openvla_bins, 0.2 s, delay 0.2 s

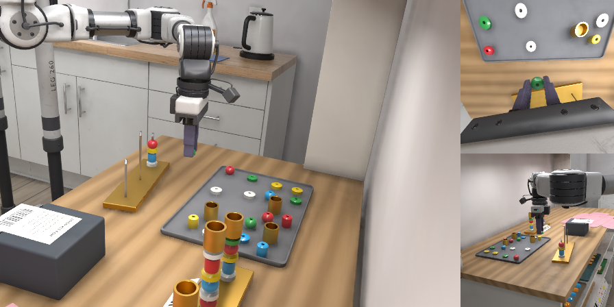R -86 -11 898, -8 92 37, -14 36 -92, 25. Base. Camera 436, 9 -92 -37

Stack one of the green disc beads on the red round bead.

106 106 142 128 128 128 49 128 128 128
